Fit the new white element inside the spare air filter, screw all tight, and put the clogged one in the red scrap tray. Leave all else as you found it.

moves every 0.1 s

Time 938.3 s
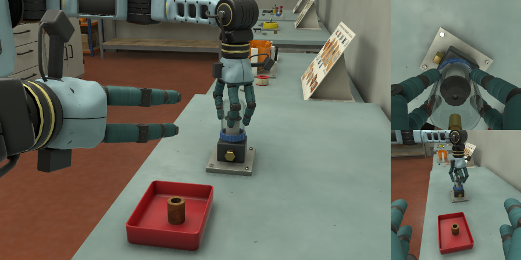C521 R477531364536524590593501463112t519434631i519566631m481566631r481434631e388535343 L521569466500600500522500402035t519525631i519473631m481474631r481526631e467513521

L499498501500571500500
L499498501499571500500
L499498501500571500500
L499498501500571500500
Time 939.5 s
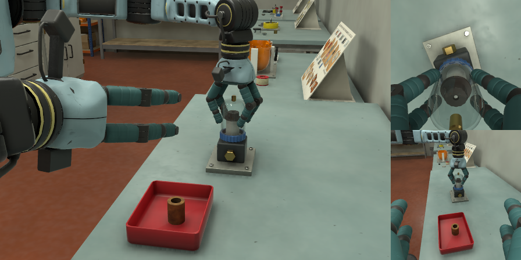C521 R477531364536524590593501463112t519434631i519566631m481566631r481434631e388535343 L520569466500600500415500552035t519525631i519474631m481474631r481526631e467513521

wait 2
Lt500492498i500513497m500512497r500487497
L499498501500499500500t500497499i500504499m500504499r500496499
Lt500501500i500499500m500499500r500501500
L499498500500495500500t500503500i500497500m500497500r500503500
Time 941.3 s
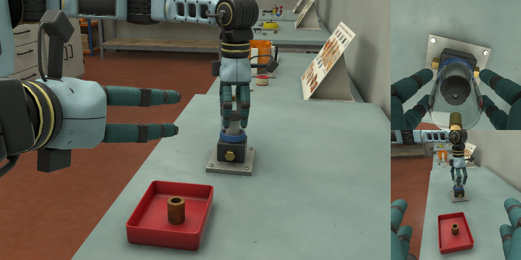C521 R476531364536524590593501463112t519434631i519566631m481566631r481434631e388535343 L521569466500600500511500401054t519535631i519465631m481465631r481536631e467513521

L499499500500430500500
L499499501500429500500
L498499501500429500500
L498499501500429500500
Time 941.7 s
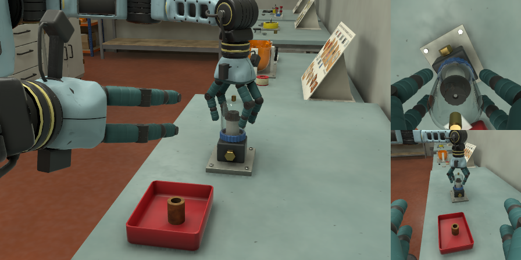C521 R476531364536524590593501463112t519434631i519566631m481566631r481434631e388535343 L520568466500600500582500443054t519535631i519465631m481465631r481536631e467513522

L499499500500430500500
L499500501500430500500
L499500500500430500500
L499499500500429500500
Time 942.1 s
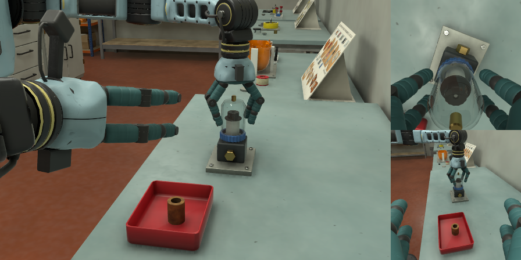C521 R477531364536524590593501463112t519434631i519566631m481566631r481434631e388535343 L520569466500600500597500524054t519535631i519465631m481465631r481536631e467513522

L499499500500429500500
L499499501500433500500
L499500501500453500500
hold
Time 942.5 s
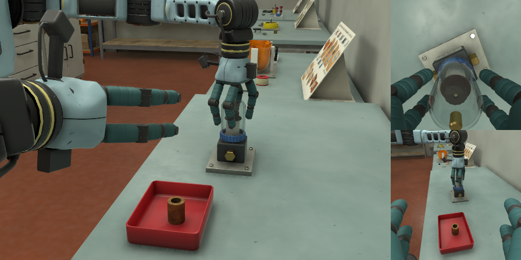C521 R476531364536524590593501463112t519434631i519566631m481566631r481434631e388535343 L521569466500600500558500582054t519535631i519465631m481465631r481536631e467514521

hold
L498499500500499500500
hold
hold
Lt500494500i500506500m500506500r500494500
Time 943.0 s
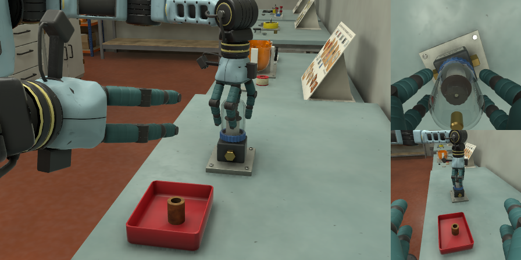C521 R476531364536524590593501463112t519434631i519566631m481566631r481434631e388535343 L520569466500600500555500583054t519535631i519465631m481465631r481536631e467514521

L498499501499501500500t500488500i500512500m500512500r500488500
Lt500488500i500512500m500512500r500488500
L498499501500505500500t500498500i500502500m500502500r500498500
L499499500500523500500t500498499i500505498m500504499r500494498
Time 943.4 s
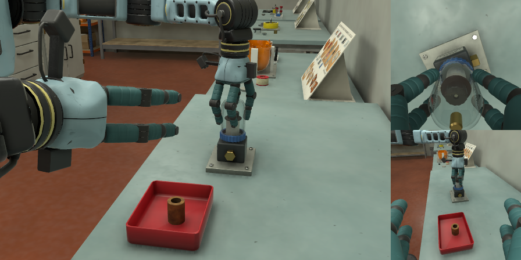C521 R477531364536524590593501463112t519434631i519566631m481566631r481434631e388535343 L520568466500600500557500582038t519527631i519473632m481472631r481528632e467514522

L499499500500545500500t500493498i500512496m500512497r500487496
L498499500500562500500t500493498i500512497m500511497r500488497
L498499500500569500500t500492498i500512497m500512497r500487497
L498499500500570500500t500491497i500514496m500513496r500486496
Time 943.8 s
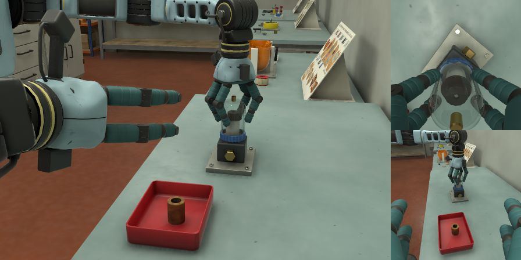C521 R477531364536524590593501463112t519434631i519566631m481566631r481434631e388535343 L520569466500600500594500533036t519526631i519474631m481474631r481527631e467514522

L498499500500570500500i500515496m500515496r500484496
L498499500500571500500t499491498
L498499500500571499500e501496498
L498499500500571499500
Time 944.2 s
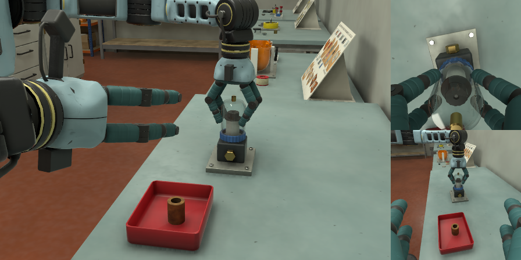C521 R477531364536524590593501463112t519434631i519566631m481566631r481434631e388535343 L520569466499600500587501451036t519526630i519474631m481474630r481527631e467514521

L498498500499570500500
L498499500500570500500
L498499500500571500500
L498499500500571499500
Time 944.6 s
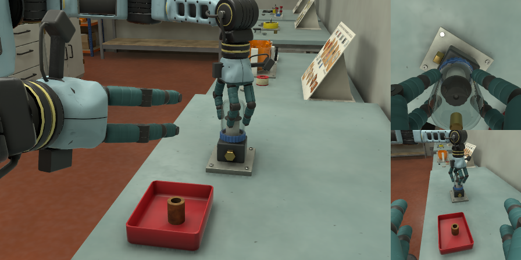C521 R477531364536524590593501463112t519434631i519566631m481566631r481434631e388535343 L520569466500600500521500402036t519526630i519474631m481474630r481527631e467513522

L498499500500571500500
L498499500500570500500
L498499500500570500500
L498498500499571500500
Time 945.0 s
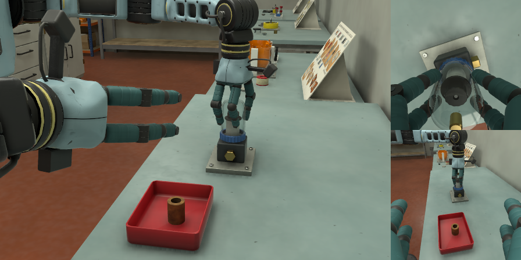C521 R477531364536524590593501463112t519434631i519566631m481566631r481434631e388535343 L520569466500600500440500420035t519526630i519474631m481474631r481526631e467513522

L498498500499571500500
L498499500500571500500
L498499500500570500500
L498499500500570500500
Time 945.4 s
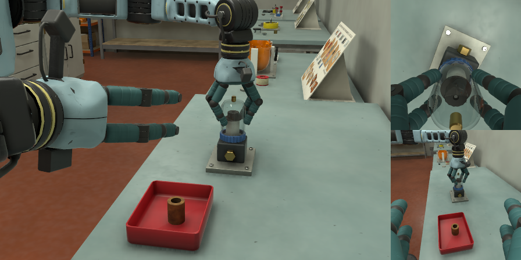C521 R477531364536524590593501463112t519434631i519566631m481566631r481434631e388535343 L520569466500600500400500492035t519526630i519474631m481474631r481526631e467513522

L498498500500567500500
L498498500500547500500
L498498500500524500500
hold
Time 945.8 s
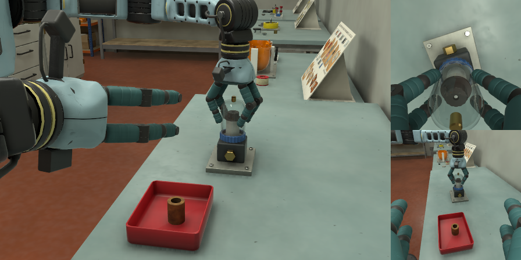C521 R477531364536524590593501463112t519434631i519566631m481566631r481434631e388535343 L520569466500600500414500551035t519526630i519474631m481474631r481526631e467513522

Lt500495499i500510498m500509498r500491498
Lt500494499i500511497m500511497r500489497
Lt500495499i500510498m500509498r500491498
Lt500498499i500503499m500503499r500497499
Lt500501500i500499500m500499500r500501500
L498499500500499500500t500503500i500497500m500497500r500503500
L498499500500496500500t500505500i500495500m500495500r500505500
L498499500500477500500t499508500i500492500m500492500r500508500
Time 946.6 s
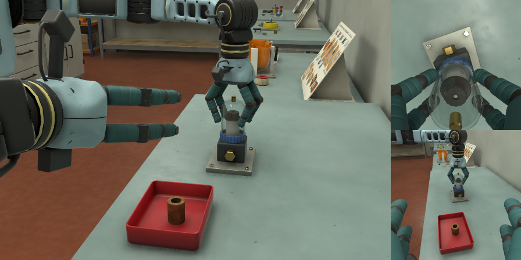C521 R477531364536524590593501463112t519434631i519566631m481566631r481434631e388535343 L520569466500600500414500551042t519529630i519471631m481471631r481529631e467513522

L499499501500455500500i500492500m500492500r500507500
L499499501500438500500i500495500m500496500r500504500e502498496
L499500501500432500500i500498500
L499499501500431500500
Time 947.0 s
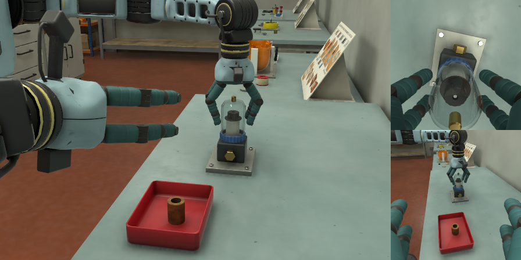C521 R477531364536524590593501463112t519434631i519566631m481566631r481434631e388535343 L520569466500600500400500491055t518535630i519465631m481464631r481535631e467512522

L499499501500431500500
L499499501500430500500
L498500500500430500500
L498500500500430500500
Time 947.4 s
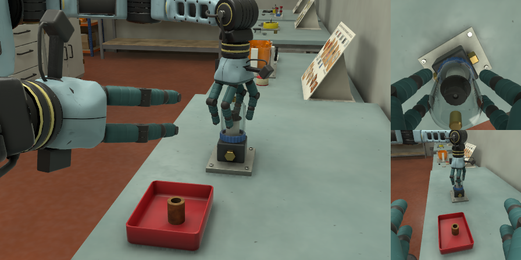C521 R476531364536524590593501463112t519434631i519566631m481566631r481434631e388535343 L520569466500600500440500420055t518535630i519465631m481464631r481535631e467513522

L499499500500430500500
L499499501500430500500
L499499501500430500500
L498500501500430500500
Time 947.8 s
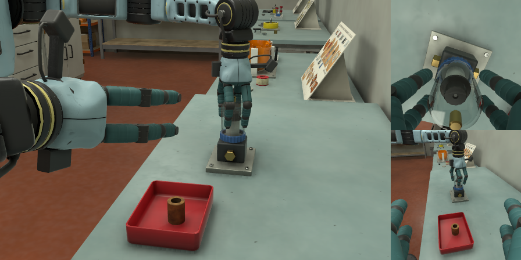C521 R477531364536524590593501463112t519434631i519566631m481566631r481434631e388535343 L520569466500600499520500402055t518535630i519465631m481464631r481535631e467513522

L499500500501431500500
L499499500501431500500
L499499500500430500500e501498497
L499499500500430500500
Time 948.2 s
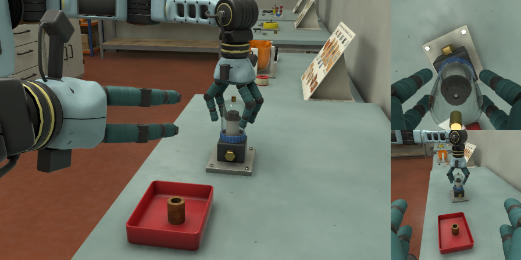C521 R477531364536524590593501463112t519434631i519566631m481566631r481434631e388535343 L520569466500600500587500450055t518535630i519465631m481464631r481535631e467514521

L499499501500430500500
L499500501500430500500
L498500501500430500500
L498499501500430500500
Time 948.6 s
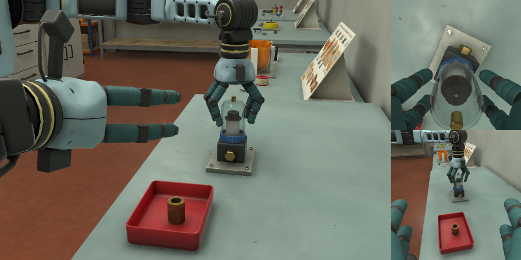C521 R476531364536524590593501463112t519434631i519566631m481566631r481434631e388535343 L520569466500600500595500532055t518535630i519465631m481464631r481535631e467513522

L499499501500434500500
L499499500500454500500
L499499500500476500500
hold
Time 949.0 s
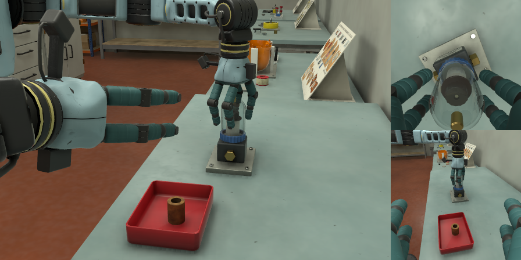C521 R476531364536524590593501463112t519434631i519566631m481566631r481434631e388535343 L520569466500600500560500580055t518535630i519465631m481464631r481535631e467514522

hold
hold
L499500501500501500500t500494500i500506500m500506500r500494500
L499501501500502500500t500488500i500512500m500512500r500488500
Li500512500m500512500r500488500
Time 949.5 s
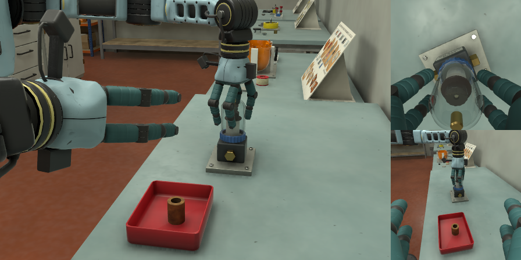C521 R476531364536524590593501463112t519434631i519566631m481566631r481434631e388535343 L520569466500600500559500581045t518530631i519469631m481469631r481531631e467514522

L499500501500505500500t500498500i500501500m500501500r500499500
L499499500500524500500t500498500i500504499m500505499r500495499
L499500500500546500500t500492498i500512496m500514496r500487496
L499500500500563500500t500488497i500520494m500520494r500480494
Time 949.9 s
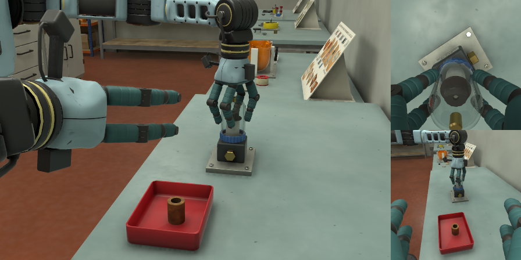C521 R477531364536524590593501463112t519434631i519566631m481566631r481434631e388535343 L520569466500600500577500564037t518527631i519474631m481473631r481527631e467514521

L498499500500570500500i500518495r500482495
L498499500500572500500m500517495
L498499500500573500500i500516495
L498499500500573500500
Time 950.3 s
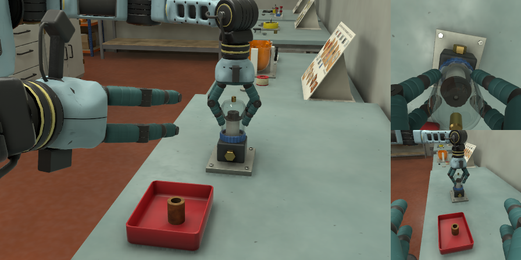C521 R477531364536524590593501463112t519434631i519566631m481566631r481434631e388535343 L520569466500600500599500484035t518526630i519475630m481474630r481526630e467514521

L498499500499572500500
L498499500499572500500
L498499501500572500500
L498499500500573500500
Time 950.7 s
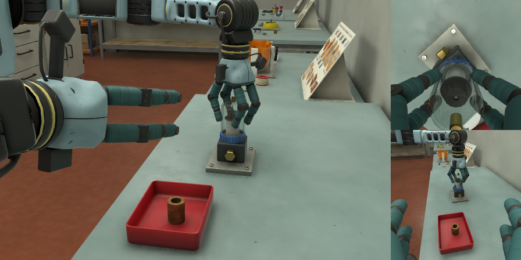C521 R477531364536524590593501463112t519434631i519566631m481566631r481434631e388535343 L520569466500600500561500421035t519526630i519475630m481474630r481526630e467514522

L498499500500573500500e500496498
L498499500500573500500
L498499501500572500500
L498499501500572500500
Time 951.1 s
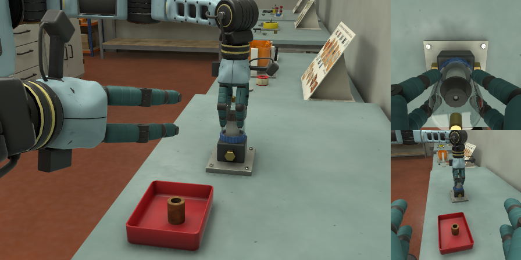C521 R477531364536524590593501463112t519434631i519566631m481566631r481434631e388535343 L520569466500600500467500406035t519526630i519475630m481474630r481526630e467513521

L498499501499569500500
L498499501499556500500
L498499501500540500500
L498499501500529500500
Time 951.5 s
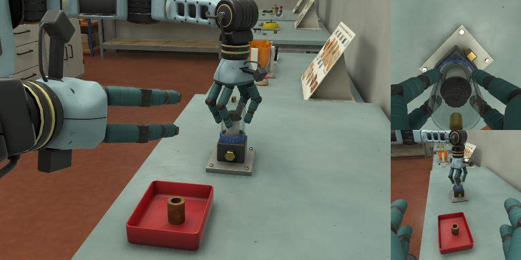C521 R477531364536524590593501463112t519434631i519566631m481566631r481434631e388535343 L520569466500600500414500450035t519526630i519475630m481474630r481526630e467513522

L498499501500524500500
L498499501500523500500
L498498501500523500500
L498498501500523500500
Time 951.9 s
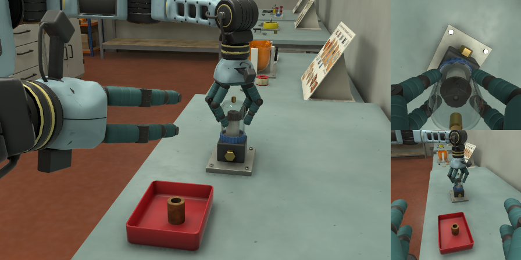C521 R477531364536524590593501463112t519434631i519566631m481566631r481434631e388535343 L520569466500600500403500476035t519526630i519474630m481474630r481526630e467513522

L498498501500523500500
L498499501500523500500
L498499501500523500500
L498498501500523500500
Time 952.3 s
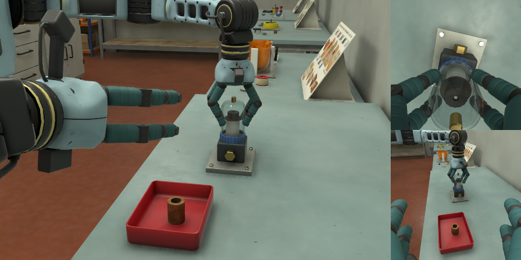C521 R477531364536524590593501463112t519434631i519566631m481566631r481434631e388535343 L520569466500600500400500503035t519525630i519474630m481474630r481526630e467513522

L498498501500524500500
L498498501500524500500
L498498500500523500500i501518495
L498499500500517500500
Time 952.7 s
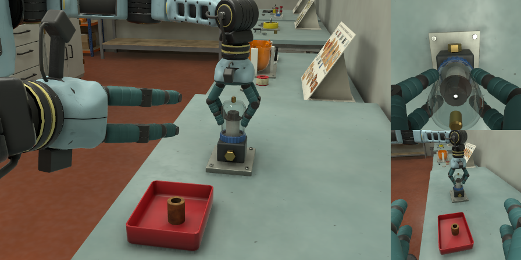C521 R477531364535524590593501463112t519434631i519566631m481566631r481434631e388535343 L521569467500600500404500529036t521524630i519472630m481477630r481525630e467513522

L498499499500511500500i501521494m501513496r501484495
hold
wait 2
L497498499500503500500t499493498i501515496m501509497r501488496
Lt499498499i500505499m500503499r500496499
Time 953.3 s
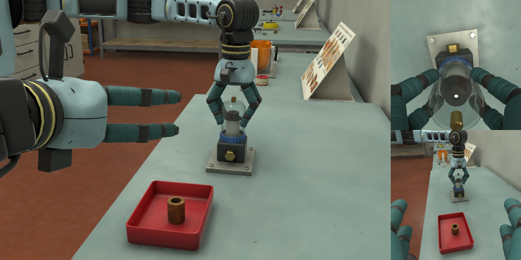C521 R477531364536524590593501463112t519434631i519566631m481566631r481434631e388535343 L521569466499600500406499534036t521524630i519473631m481477630r481525630e467513521

Lt500501500i500499500m500499500r500501500
Lt499503500i500497500m500497500r500503500
L498493499500502500500t499505500i500495500m500495500r500505500
L498485499t499518500i500483500m500481500r500518500
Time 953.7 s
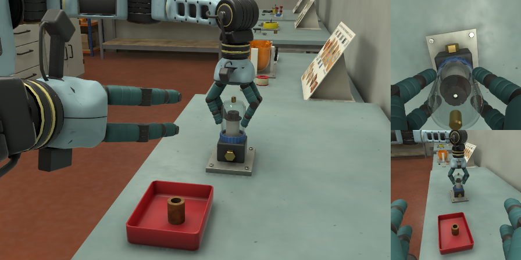C521 R477531364536524590593501463112t519434631i519566631m481566631r481434631e388535343 L520569466499600500407499536042t521527630i519469631m481473630r481528631e467512522

L498472499500500499500t498528500i500476500m500471499r500524500
L498462500499497498500t498520500i500483500m500475499r500520500
L495455503497488494500t498509500m500488500r500511500
L491452504494478489500m500498501
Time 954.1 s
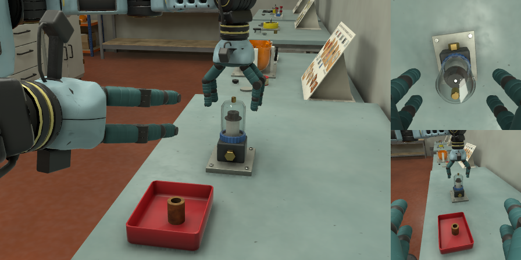C521 R476531364536524590593501463112t519434631i519566631m481566631r481434631e388535343 L520557466502600499405502532086t519551630i519450631m481448630r481549631e467508523

L484453506490465483500m500502501
L478455508485456479500
L473457510479451478500e476492549
L470460511474450478500e472493548
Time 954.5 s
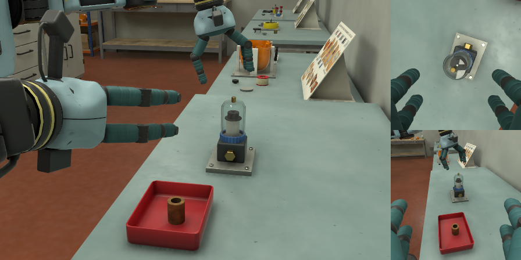C521 R476531364535524590593501463112t519434631i519566631m481566631r481434631e388535343 L514541468528595490405526484085t519551631i519449631m481449631r481550631e460505538

L469470510470452481500
L470481509469457483500
L477492507473468488500
L485500505480479492500
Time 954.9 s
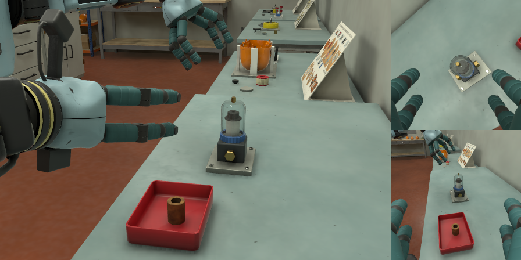C521 R476531364535524590593501463112t519434631i519566631m481566631r481434631e388535343 L505533471556581481435529430085t519551631i519449631m481449631r481550631e450505552

L492503502489489496500
hold
hold
hold
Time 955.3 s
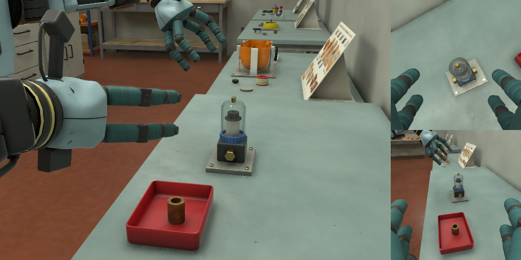C521 R477531364536524590593501463112t519434631i519566631m481566631r481434631e388535343 L504534472561577479443524421085t519551631i519449631m481449631r481550631e448506555

hold
hold
hold
hold
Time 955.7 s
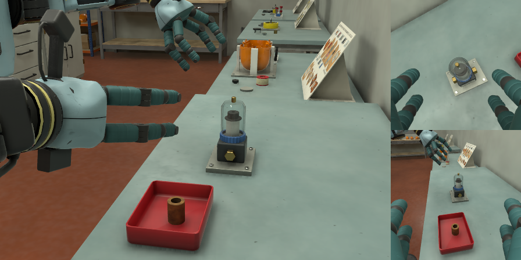C521 R476531364536524590593501463112t519434631i519566631m481566631r481434631e388535343 L504534472561577479443524421085t519551631i519449631m481449631r481550631e448506555

hold
hold
hold
hold
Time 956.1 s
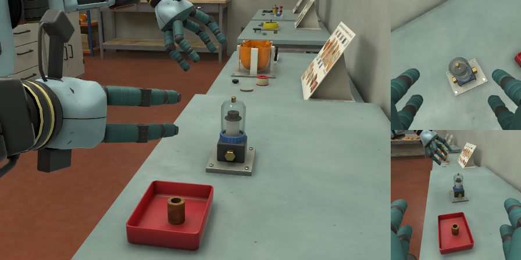C521 R477531364536524590593501463112t519434631i519566631m481566631r481434631e388535343 L504534472561577479443524421085t519551631i519449631m481449631r481550631e448506555

done
